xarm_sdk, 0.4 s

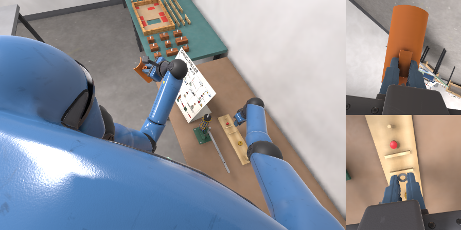R 615 -117 887, 0 0 -100, 76 -65 0, 14. L 470 408 1200, 14 82 -56, -95 -5 -31, 17. Base. Camera 85 33 1747, 39 23 -89, 51 -86 0
right.set_servo_cartesian([615.1, -116.9, 886.8, -180.0, 0.1, 49.5])
right.set_gripper_position(128)
left.set_servo_cartesian([470.2, 407.9, 1199.8, -150.5, 50.2, -63.3])
left.set_gripper_position(158)
base.move(0.0, 0.0, 0.0)

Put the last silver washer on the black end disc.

right.set_servo_cartesian([604.1, -101.4, 910.0, -179.9, 0.0, 49.5])
right.set_gripper_position(88)
left.set_servo_cartesian([470.2, 407.8, 1200.4, -150.4, 50.2, -63.1])
left.set_gripper_position(87)
base.move(0.0, -0.1, 0.0)
